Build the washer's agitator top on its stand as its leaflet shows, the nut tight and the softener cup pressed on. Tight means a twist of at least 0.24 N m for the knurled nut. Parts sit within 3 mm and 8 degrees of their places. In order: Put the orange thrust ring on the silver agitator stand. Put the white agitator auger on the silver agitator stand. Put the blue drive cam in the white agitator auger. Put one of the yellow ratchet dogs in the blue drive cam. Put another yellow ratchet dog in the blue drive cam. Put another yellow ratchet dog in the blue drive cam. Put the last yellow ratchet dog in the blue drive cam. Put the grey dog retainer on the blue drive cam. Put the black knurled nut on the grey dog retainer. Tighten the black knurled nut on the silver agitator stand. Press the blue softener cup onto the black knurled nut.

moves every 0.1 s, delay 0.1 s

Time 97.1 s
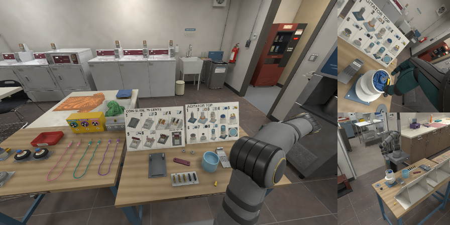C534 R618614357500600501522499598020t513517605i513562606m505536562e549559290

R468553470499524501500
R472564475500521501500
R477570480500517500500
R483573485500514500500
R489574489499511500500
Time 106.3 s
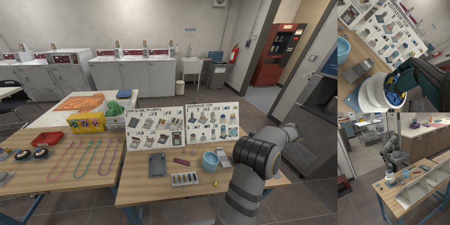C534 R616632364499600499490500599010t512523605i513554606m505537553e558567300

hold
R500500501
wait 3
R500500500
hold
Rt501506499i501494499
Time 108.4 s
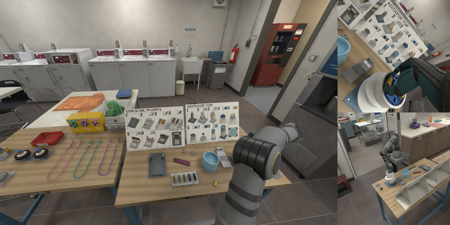C534 R616632365499600499490500599020t512516604i513561605m505536561e558567299

R499481500t501501500i500499500
R500474499t501507500i501494500m500500499
R501469497500499500500t500513499i501490499m500500497
R501465492500497500500t500501500i500501500m500500501
R499468479500493500500
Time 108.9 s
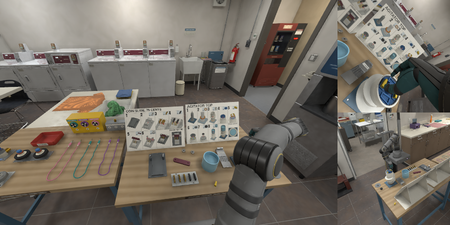C534 R616624364499600499489501599011t513522604i514556604m505537560e557566298

R497477462500487500500i499506501m500500502
R496487448500482500500m500500501
R497494441500480500500
R497497442500480500500
R497498448500482501500
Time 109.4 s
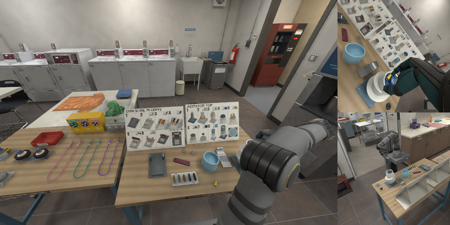C534 R615617348499600500471500596019t513517604i513562605m505536562e557561291

R497498456499485501500
R498498466499488501500
R498499477499492500500
hold
R499500495
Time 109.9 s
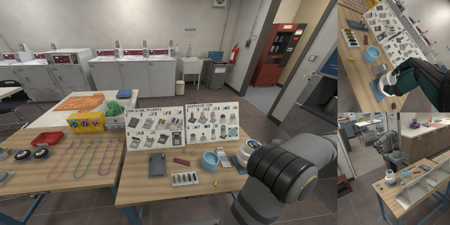C534 R615616333499600499455500589019t513517604i513562605m505536562e557558285

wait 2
R500500500
hold
B500498500
B500493500
B500486500
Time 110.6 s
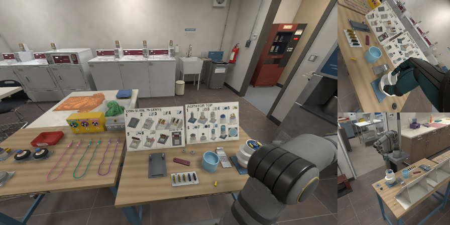C534 R615616332499600499454501589019t513517604i513562605m505536562e557558284

B500478500
B500470500
B500462500
B499456500
B499450500
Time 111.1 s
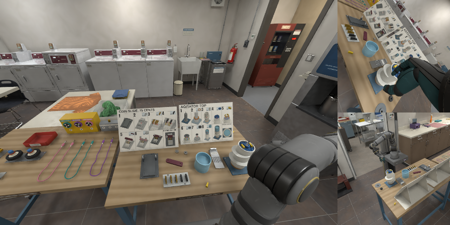C534 R613619332499600499454501589019t513517604i513562605m505536562e554561284

B500444500
B500438501
B500433501
B499430500
B499427500
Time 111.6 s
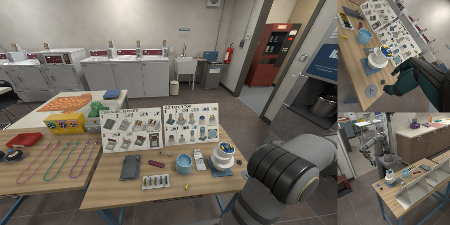C534 R619613329499600499454501589019t513517604i513562605m505536562e558555281

B499425500
B500424500
B500424500
B500424501
B499425501
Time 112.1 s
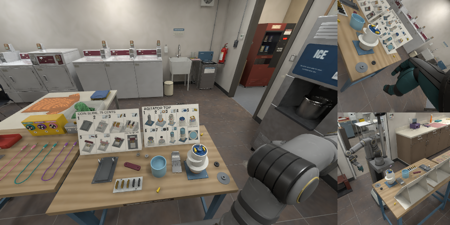C534 R615617331499600499454501589019t513517604i513562605m505536562e554559283

B499427500
B500430500
B500433500
B500438500
B499443500
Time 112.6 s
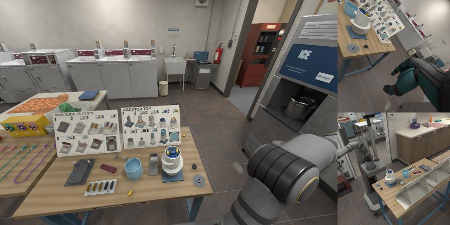C534 R620615332499600499454501589019t513517604i513562605m505536562e560558283

B499449500
B500455501
B500462501
B500470500
B500477500
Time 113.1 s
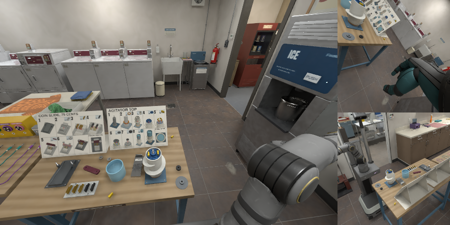C534 R614617330499600499455501589019t513517604i513562605m505536562e555559282

B500485500
B500493500
B500497502
B500496508
B500492515
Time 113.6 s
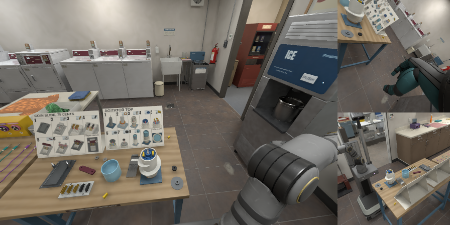C534 R611617334499600499454501589019t513517604i513562605m505536562e554559286

B500488522
B500485529
B501482536
B501478543
B501474549
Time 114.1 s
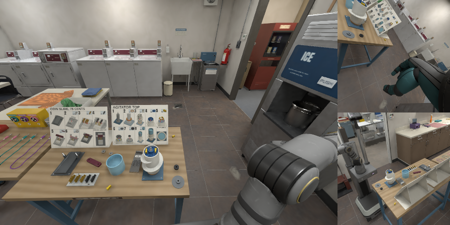C534 R610617336499600499454501589019t513517604i513562605m505536562e552559288

B501471555
B502468561
B502466566
B502463571
B503461575
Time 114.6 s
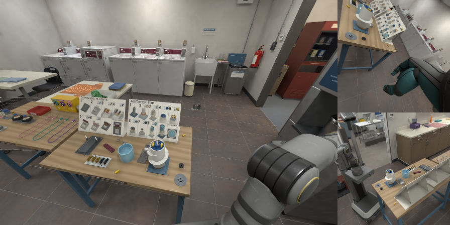C534 R612620337499600499451501587019t513517604i513562605m505536562e555563287

B503459579
B503457582
B503456584
B504455587
B504454589
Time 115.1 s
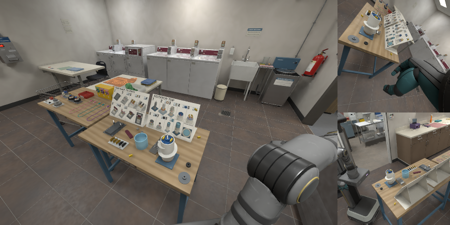C534 R611618331499600499451501587019t513517604i513562605m505536562e554560281

B504453590
B504453590
B504453590
B504454589
B503454588
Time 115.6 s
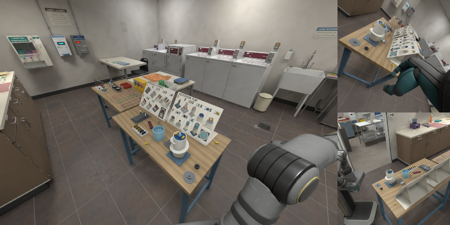C535 R613623333499600499452501588019t513517604i513562605m505536562e556566283

B503455586
B503457584
B504458580
B503460577
B502462573
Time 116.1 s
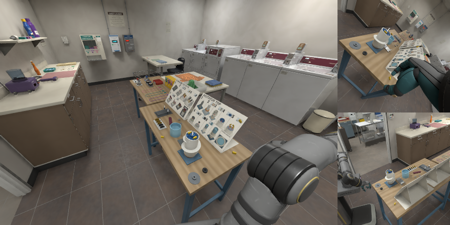C534 R613616337499600499451501587019t513517604i513562605m505536562e556558287

B502464569
B502467564
B502470558
B501473552
B501475546
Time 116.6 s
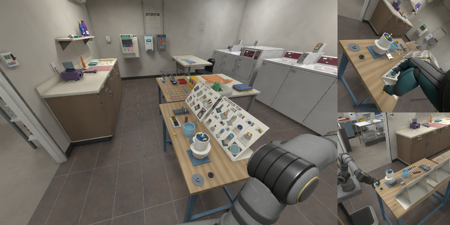C534 R613616335499600499452501588019t513517604i513562605m505536562e556558286

B501479540
B501483534
B500486527
B500490520
B500494512
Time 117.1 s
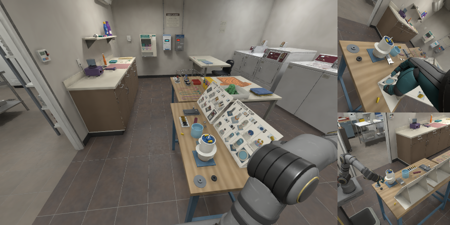C534 R612619333499600499453501588019t513517604i513562605m505536562e555561284

B500496505
B502489501
B504475500
B505463499
B505459499
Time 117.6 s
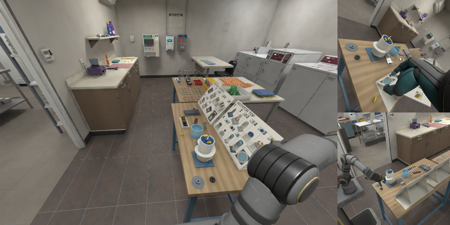C534 R615616333500600499453501588019t513517604i513562605m505536562e556559285

B505466499
B503482500
hold
hold
hold
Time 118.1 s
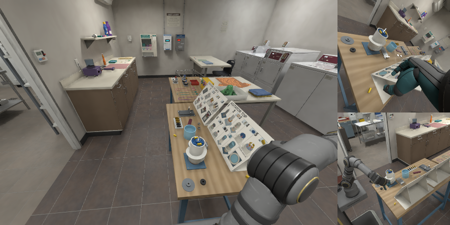C534 R617617330499600499455501589019t513517604i513562605m505536562e559560283

hold
hold
hold
R500508501500499500500
R502517503500497500500
R503529504500495500500
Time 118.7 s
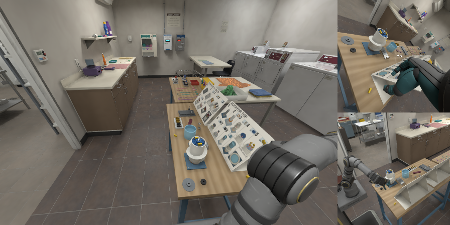C534 R618618330499600499455500589019t513517604i513562605m505536562e560560283

R505539506500493500500
R506549506500491500500
R507558506500489500500
R508564506500488500500
R508567508500488500500
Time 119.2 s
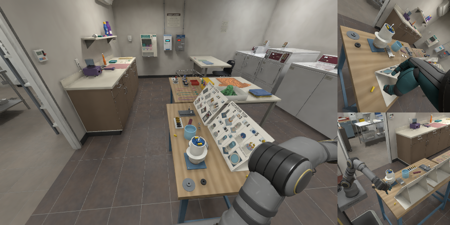C534 R620633332499600499447500585019t513517604i513562605m505536562e566564289

R506566510500490499500
R504563512500492499500
R501556512
R500547513e512524517
R499537511
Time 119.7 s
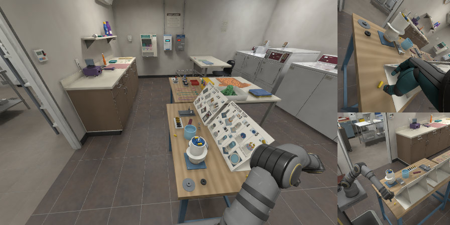C534 R622658336499600499436501577019t513517604i513562605m505536562e575575297

R499528510
R499518506
hold
hold
hold
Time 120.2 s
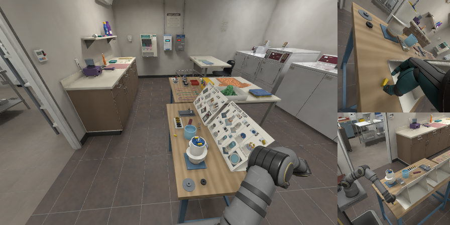C534 R622669339500600499436501577019t513517604i513562605m505536562e578581301

hold
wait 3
R500506504
R499512506501500501500
R499518507
R499520506
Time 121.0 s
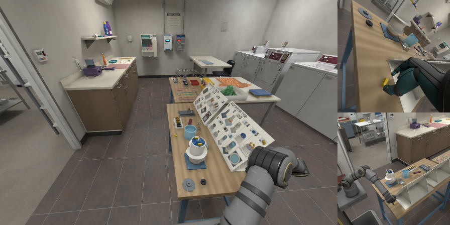C534 R622671340499600499436500577019t513517604i513562605m505536562e578582301

R500519505
R500516503
R500511502
hold
hold
